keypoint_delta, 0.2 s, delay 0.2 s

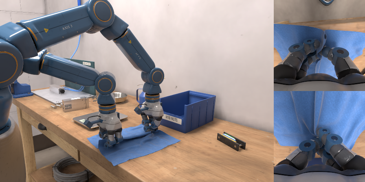R 61 358 869, 0 100 -1, -61 1 79, 0, tips 0 2 112, 21 2 117, -19 -1 115. L -99 362 749, 3 100 1, -66 1 75, 0, tips 0 8 110, 16 -7 112, -16 -8 113. Camera 385, 0 23 97, 100 0 0

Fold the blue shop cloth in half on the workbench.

R500478500502500497497500504t500509491i495489492m504492495 L500478499500500500500500500t500496497i499503498m501505497
